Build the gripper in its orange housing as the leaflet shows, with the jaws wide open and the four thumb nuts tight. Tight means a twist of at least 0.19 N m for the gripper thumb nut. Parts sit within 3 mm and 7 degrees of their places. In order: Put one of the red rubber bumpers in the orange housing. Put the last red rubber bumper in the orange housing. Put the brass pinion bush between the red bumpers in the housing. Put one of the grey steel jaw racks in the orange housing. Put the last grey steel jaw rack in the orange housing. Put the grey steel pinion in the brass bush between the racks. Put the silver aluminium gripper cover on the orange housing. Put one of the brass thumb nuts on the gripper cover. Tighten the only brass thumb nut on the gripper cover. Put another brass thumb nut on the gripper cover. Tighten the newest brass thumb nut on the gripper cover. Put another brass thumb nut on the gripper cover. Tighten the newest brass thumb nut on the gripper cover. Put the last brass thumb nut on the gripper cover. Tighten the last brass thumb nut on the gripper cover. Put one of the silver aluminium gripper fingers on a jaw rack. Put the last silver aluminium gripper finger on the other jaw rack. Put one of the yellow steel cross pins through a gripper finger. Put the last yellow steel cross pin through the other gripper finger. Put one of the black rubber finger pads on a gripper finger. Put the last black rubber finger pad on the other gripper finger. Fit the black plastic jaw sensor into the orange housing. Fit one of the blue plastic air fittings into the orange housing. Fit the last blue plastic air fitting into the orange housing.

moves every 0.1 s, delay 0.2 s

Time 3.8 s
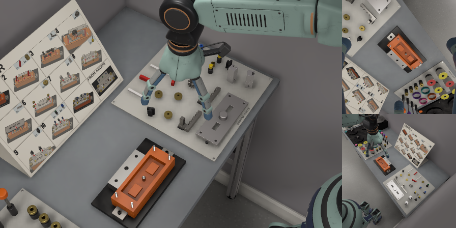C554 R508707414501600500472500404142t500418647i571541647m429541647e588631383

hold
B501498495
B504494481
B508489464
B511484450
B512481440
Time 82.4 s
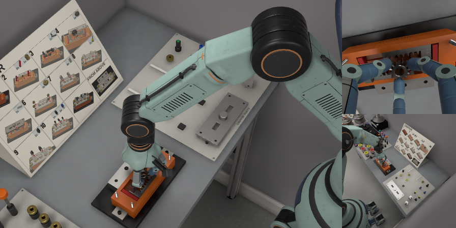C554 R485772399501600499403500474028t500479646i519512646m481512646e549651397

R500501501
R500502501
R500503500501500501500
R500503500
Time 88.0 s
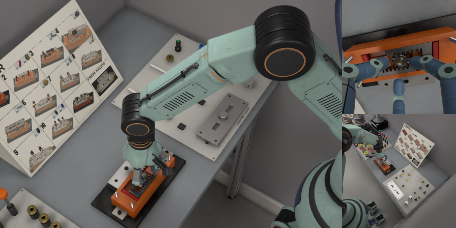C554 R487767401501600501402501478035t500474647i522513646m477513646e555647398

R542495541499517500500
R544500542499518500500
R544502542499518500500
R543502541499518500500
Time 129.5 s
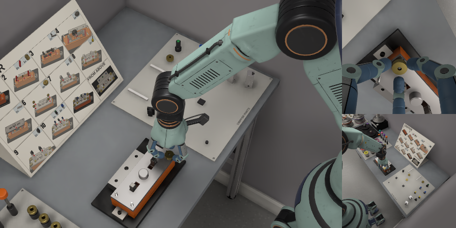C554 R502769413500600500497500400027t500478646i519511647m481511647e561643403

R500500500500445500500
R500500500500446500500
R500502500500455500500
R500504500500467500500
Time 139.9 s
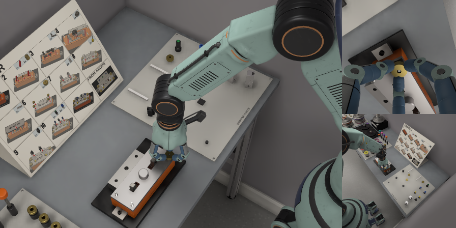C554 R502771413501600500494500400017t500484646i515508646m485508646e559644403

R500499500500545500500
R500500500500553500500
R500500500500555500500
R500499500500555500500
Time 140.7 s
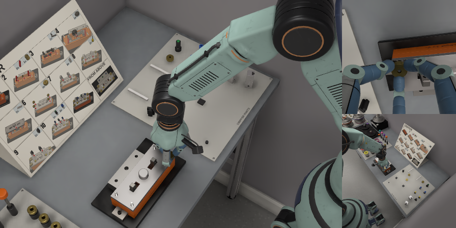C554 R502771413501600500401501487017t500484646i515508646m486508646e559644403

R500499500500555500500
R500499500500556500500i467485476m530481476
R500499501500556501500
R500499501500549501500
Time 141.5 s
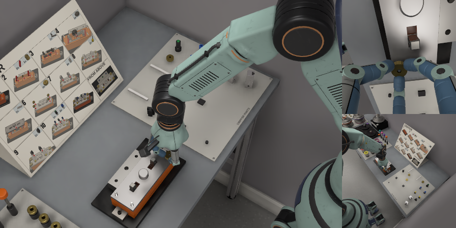C554 R502771413501600500481500598017t500484646i516507646m486509646e559644403

R500499501500519500500i466487476m529479476
R500499501500516500500
R499499501500513500500
R499499501500510500500
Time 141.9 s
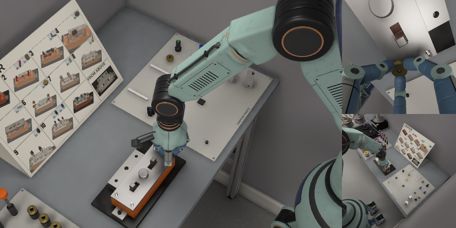C554 R502771413501600500513500599017t500484646i516506646m487510646e559644403

R499499501500506500500i465488476m528477476
R499499501500504500500
R499499501500504500500
R500499501500503501500i464489476m527477476
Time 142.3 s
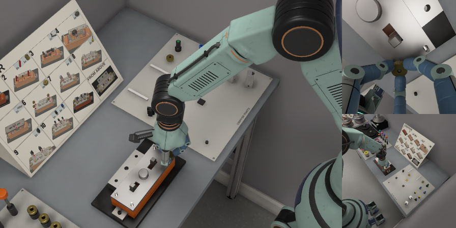C554 R502771413501600500525500597017t500484646i516506646m487510646e559644403

R500499501500503501500
R499499501500503500500
R499499501500503500500i464490475m526476476
R499499501500503500500
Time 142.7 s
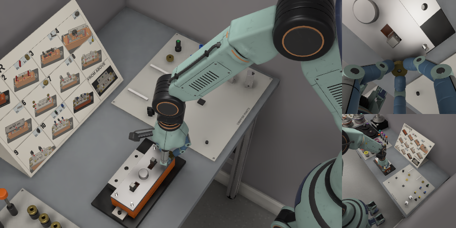C554 R502771413500600500530500595017t500484646i516506646m487510646e559644403

R499499501500503500500
R500499501500503500500
R500499501500503500500
R499499501500503500500t501525485i463490475m526475476
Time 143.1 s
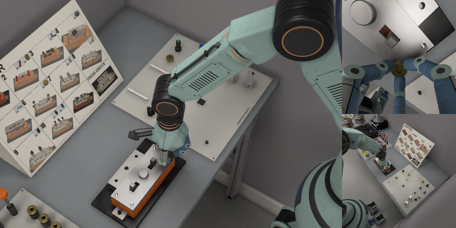C554 R502771413501600500533500594017t500484646i516507646m486509646e559644403

R499499501500503500500
R500499501500503500500
R500499501500503500500
R500499501500503500500
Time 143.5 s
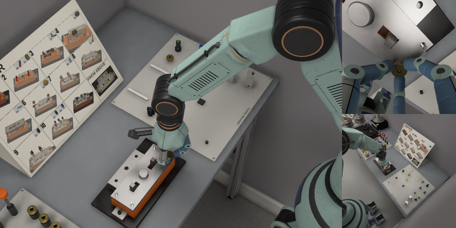C554 R502771413501600500537500593017t500484646i516507646m486509646e559644403

R500500500500500500500t501525485i463491475
hold
hold
hold
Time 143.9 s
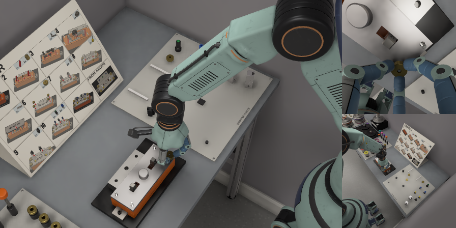C554 R502771413501600500538500593017t500484646i516507646m486509646e559644403

hold
Rt501522487i466488477m527479478
Rt500511495i484494493m512489493
Rt500499500i500501500m499500500
Rt500498500i502502500m498501500
Rt500497500i502503500m497501500
hold
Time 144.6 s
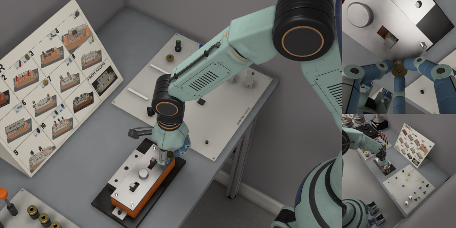C554 R502771413501600500538500593021t500482646i517507647m485510647e559644403

hold
Ri501501500m498501500
Rt500499500
Rt500498500i501501500
Rm499500500
Ri500501500m499500500
hold
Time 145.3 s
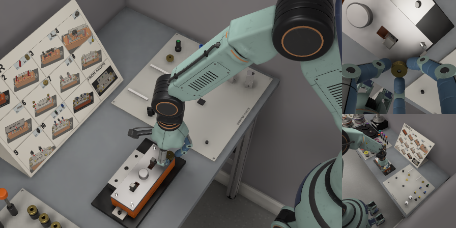C554 R502771413501600500538500592029t500478646i520511647m481512646e559644403

Rt500497501i502502500m497501500
R500495500500499500500
R500487501500498500500
R499481510500491500500t500499500
R497478524500482500500
R495484539500472500500
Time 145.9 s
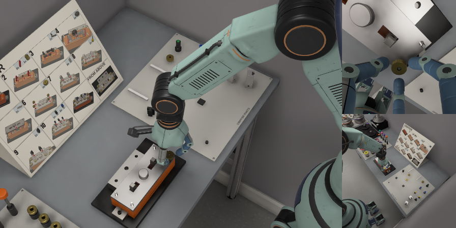C554 R502768413501600500535500594034t500475647i521513647m478512646e562642403

R493491552500464500500
R492498557500460500500
R492502558501457500500
R492504559501455500500
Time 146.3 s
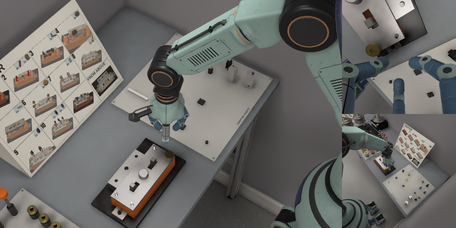C554 R499762432500600499491501600034t500475647i522513647m478513647e562644411

R493504558501455500500
R493509558501454500500
R492516556501453500500
R493525546501457500500
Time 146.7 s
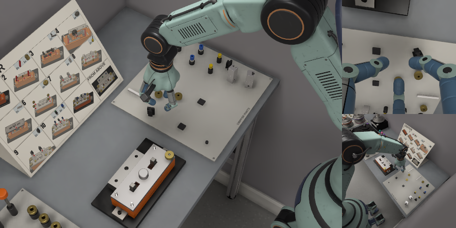C554 R496763454501600499438501578034t500475647i522513647m478513647e558650420

R496533531501466501500
R498532516501478501500
R499525506501488500500
R499515501501495500500
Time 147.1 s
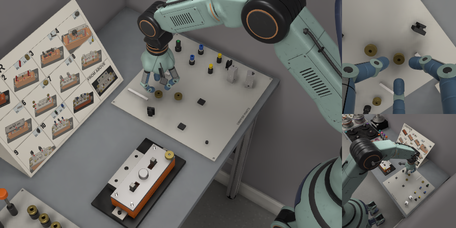C554 R494775475501600499403501524034t500475647i522513647m478513647e551665433

hold
hold
hold
R500504499
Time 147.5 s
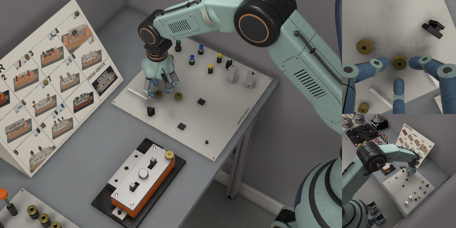C554 R493780475501600500401501517034t500475647i522513647m478513647e550667433

R500509499500499500500
R500510499
R500509499
R500506500
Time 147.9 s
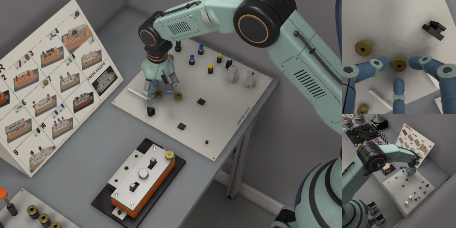C554 R493783475501600500401501516034t500475647i522513647m478513647e549668434

hold
hold
hold
Rt500505500i496497500m504498500
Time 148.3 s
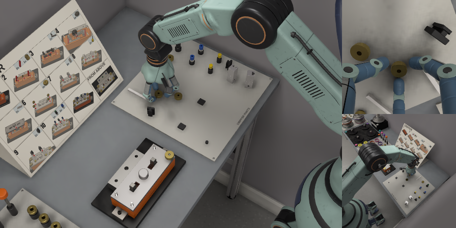C554 R493785475501600500401501516034t500475647i522513647m478513647e549669434

hold
Rt500505500i495497500m504498500
Rt500505500i495497500m504498500
Rt500505500i495497500m504498500
Rt500501500i499500500m504497500
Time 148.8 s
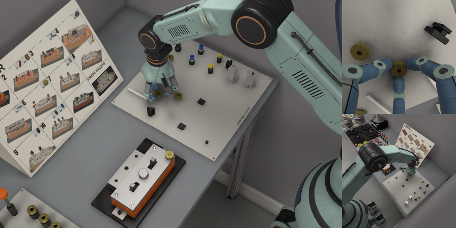C554 R493785475501600500401501516025t500480647i517510647m482510647e549669434

Rt500503498i496498497m503498498
Rt500507497i491495495m507496496
Rt500507497m508496496
hold
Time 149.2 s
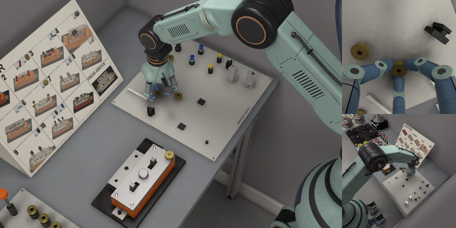C554 R493785475501600500401501516021t500482647i516509646m483509647e549669434

hold
hold
R500492500500499500500
R499482499500496500500
R499471496500487500500
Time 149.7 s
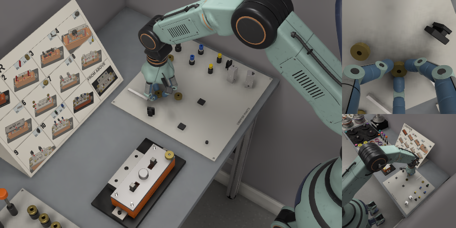C554 R493785475501600500401501516020t500482647i515509646m483509646e549669434

R498462491500477500500
R495459481500464500500
R491464470499455500500t500508497i491494496m510495496
R488474461499451499500t500508496i490493495m511494495
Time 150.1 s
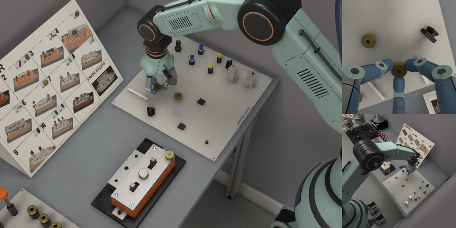C554 R492770472500600500401500490020t500482647i515509646m483509646e553660429

R487485456500450499500t500509496m511494494
R486493452500450500500
R485497449499450500500
R486499448499449500500
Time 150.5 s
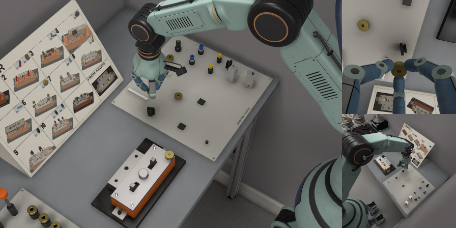C554 R487761455501600500434501425020t500483646i515509646m484509646e554654419

R485499447500449500500
R485499447500449500500
R485500447499449500500
R485500446499450500500
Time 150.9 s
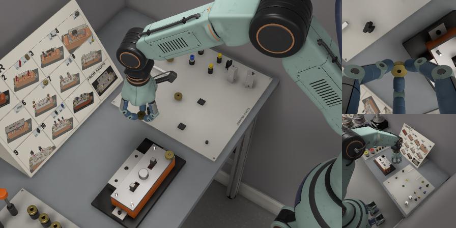C554 R481760432501600500504500400020t500483646i515509646m484509646e551652409

R484500444500451500500
R484499442500452500500
R484500442499455500500
R485504447499460500500
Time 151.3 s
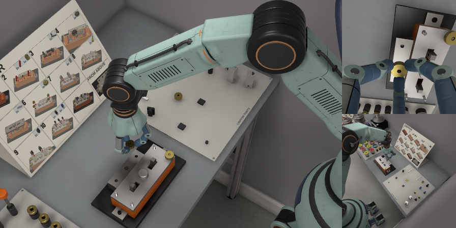C554 R474760408501600501571500430020t500483646i515509646m484509646e548653399

R486509455499467500500
R492513472499479500500
R497515487499489501500
R499510497500496501500t500507497i492493496m509496496
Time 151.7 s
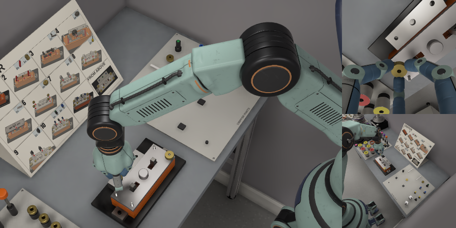C554 R468763387502600501598499478020t500483646i515509646m484509646e543658390

Rt500506498i493494497m507497497
hold
R501500500499500500500t500506497
Ri492495496
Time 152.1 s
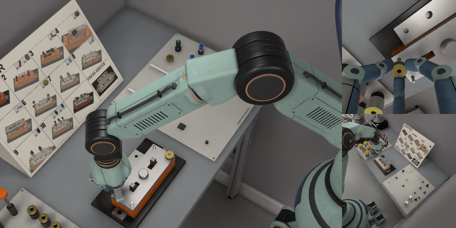C554 R468766385501600501599499484020t500482647i516508647m484510646e542659390

hold
hold
R499502500501500500500
R499504500502500501500
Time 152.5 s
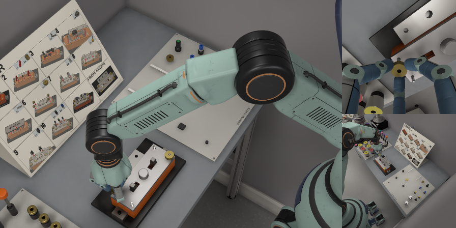C554 R468766385501600500599499484020t500482646i516508647m484510646e542659390

R500505499
R500505499501500500500
R500505500
R500505501m506495497
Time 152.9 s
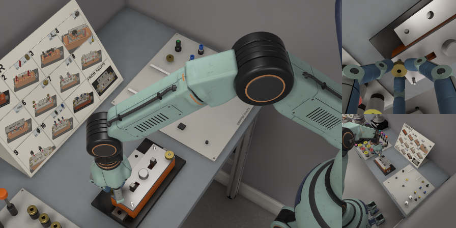C554 R468768385500600502599500484020t500482646i516508647m484510646e541659390

R500505500
R500504500
R500502500
hold
